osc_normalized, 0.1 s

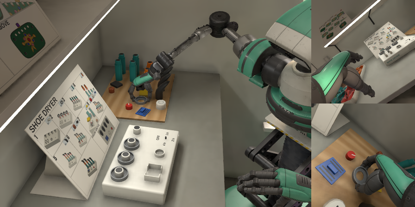R 463 -531 25, 0 0 -100, 77 -64 0, 51, tips 15 13 124, 24 80 125, 7 80 125, -9 40 59, -21 40 54. L 553 246 192, 41 -46 -79, -53 59 -62, 96, tips 15 12 123, 21 -106 124, 4 -106 125, -13 -107 122, -28 -104 102. Base. Camera 1053 578 806, -43 -72 -54, -86 51 1

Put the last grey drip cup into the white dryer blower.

[0.000, 0.000, 0.037, 0.000, 0.000, 0.000, 0.24, 0.000, 0.000, 0.000, 0.000, 0.000, 0.000, 0.000, 0.000, 0.000, 0.000, 0.000, 0.000, 0.000, 0.000, 0.000, 0.000, 0.000, 0.000, 0.000, 0.000, 0.000, -1.00, 0.000, 0.000, 0.000, 0.000, 0.000, 0.000, 0.000, 0.000, 0.000, 0.000, 0.000, 0.000, 0.000, 0.000, 0.000, 0.000, 0.000, 0.000]
